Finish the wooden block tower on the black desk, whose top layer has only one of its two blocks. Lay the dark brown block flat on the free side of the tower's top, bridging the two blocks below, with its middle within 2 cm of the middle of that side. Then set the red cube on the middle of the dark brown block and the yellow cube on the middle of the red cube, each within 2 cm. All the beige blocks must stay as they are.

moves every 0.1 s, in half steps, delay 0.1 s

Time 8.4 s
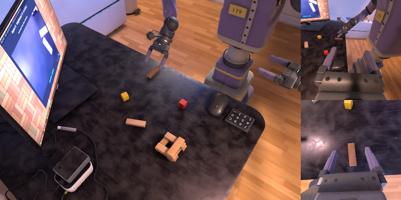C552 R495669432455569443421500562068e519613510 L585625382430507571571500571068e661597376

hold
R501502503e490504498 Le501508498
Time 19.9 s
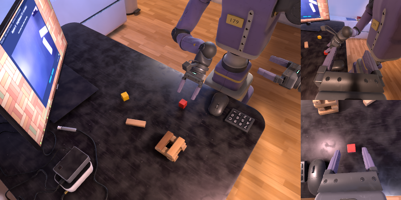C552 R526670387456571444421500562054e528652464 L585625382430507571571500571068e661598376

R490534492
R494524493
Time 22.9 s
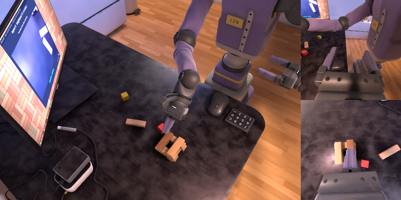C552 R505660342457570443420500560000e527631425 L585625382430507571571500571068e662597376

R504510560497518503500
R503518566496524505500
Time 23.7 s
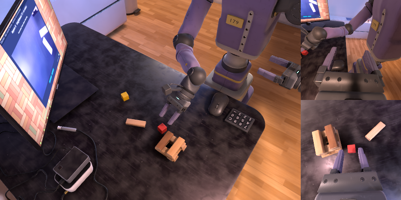C552 R506668359442566452436500577035e528643437 L585625382430507571571500571068e662597376

hold
hold
R497516501
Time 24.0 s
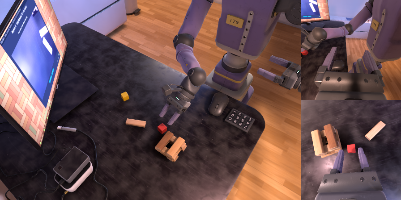C552 R506668359442566453437500577035e528643437 L585625382430507571571500571068e662597376

R494532500
R492534499
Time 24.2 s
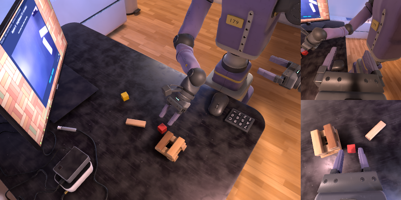C552 R506670358442566453437500577035e528643437 L585625382430507571571500571068e662597376

R491528496
R490522494
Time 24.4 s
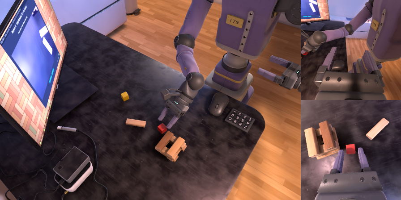C552 R505674358442566453437500577035e529643437 L585625382430507571571500571068e662597376

R489516496
R491510496
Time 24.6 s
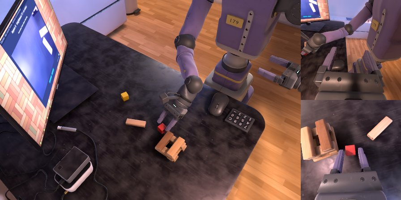C552 R503677357442566453437500577035e529643436 L585625382430507571571500571068e662597376

R493506497
hold
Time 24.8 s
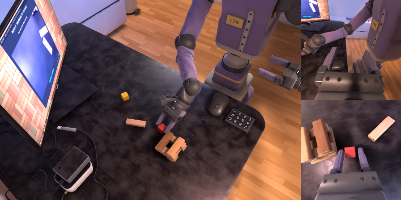C552 R502678356442566453437500577035e529642435 L585625382430507571571500571068e662597376

hold
R500498504500500500465
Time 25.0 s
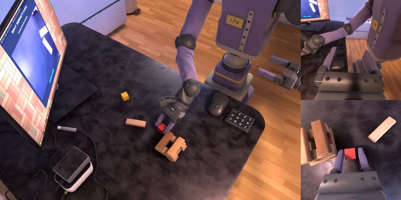C552 R502679355442566453437500577035e529642434 L585625382430507571571500571068e662597376

hold
hold
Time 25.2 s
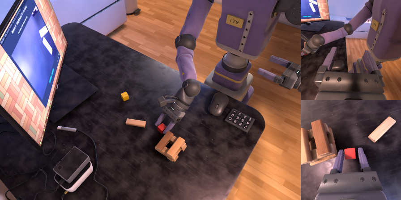C552 R502679356442566453437500577029e529642434 L585625382430507571571500571068e662597376

hold
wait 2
R504482510
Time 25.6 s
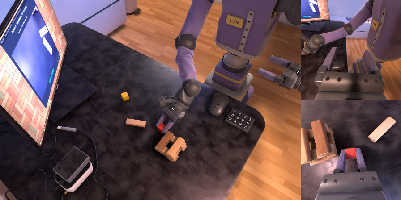C552 R502679356442566453437500577025e529642434 L585625382430507571571500571068e662597376

R508462516500496500500
R514440514500490500500
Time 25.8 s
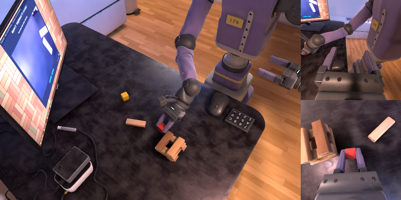C552 R502677356442566453436500577025e529642435 L585625382430507571571500571068e662597376

R518422503500484500500
R513424468500480500500
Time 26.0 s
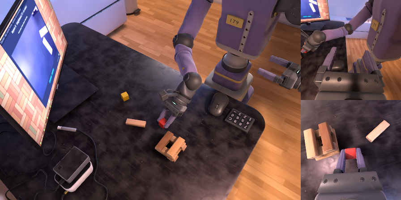C552 R504671358444566451434500575025e527643438 L585625382430507571571500571068e662597376

R503436434500478500500
R496460425500480500500
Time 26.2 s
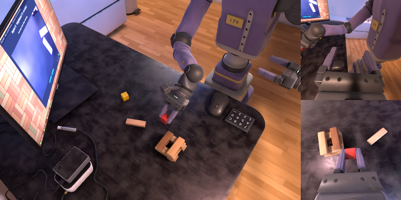C552 R505663355448567447428499570025e525640435 L585625382430507571571501571068e662597376

R493486432497484501500
R495504455497488501500
